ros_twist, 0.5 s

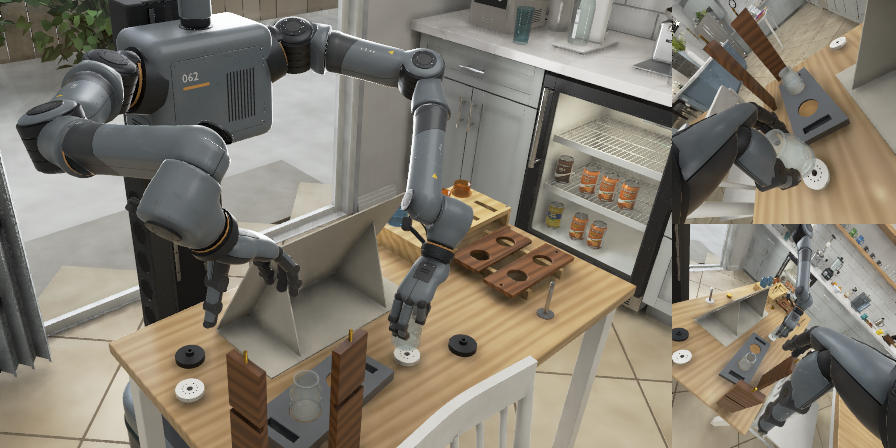R 638 -297 383, 0 0 -100, -14 99 0, 96, tips 17 -13 122, 29 106 123, 6 107 125, -18 107 121. L 594 107 108, 0 0 -100, -28 96 0, 49, tips 16 -13 124, 27 -79 125, 6 -78 124, -14 -42 57. Base. Camera 1259 -703 937, -64 58 -51, 66 75 3

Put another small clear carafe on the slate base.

right_twist: {linear: {x: 0.000, y: 0.000, z: 0.000}, angular: {x: 0.00, y: 0.00, z: 0.00}}
right_gripper: {position: 0.096}
right_thumb: {thumb_x: 0.000, thumb_y: 0.000, thumb_z: 0.000}
right_index: {index_x: 0.000, index_y: 0.000, index_z: 0.000}
right_middle: {middle_x: 0.000, middle_y: 0.000, middle_z: 0.000}
right_ring: {ring_x: 0.000, ring_y: 0.000, ring_z: 0.000}
left_twist: {linear: {x: -0.039, y: -0.182, z: -0.003}, angular: {x: 0.00, y: 0.01, z: -0.04}}
left_gripper: {position: 0.034}
left_thumb: {thumb_x: 0.003, thumb_y: 0.000, thumb_z: -0.002}
left_index: {index_x: 0.000, index_y: 0.000, index_z: 0.000}
left_middle: {middle_x: 0.000, middle_y: 0.000, middle_z: 0.000}
left_ring: {ring_x: 0.000, ring_y: 0.000, ring_z: 0.000}
cmd_vel: {linear: {x: 0.000, y: 0.000}, angular: {z: 0.000}}
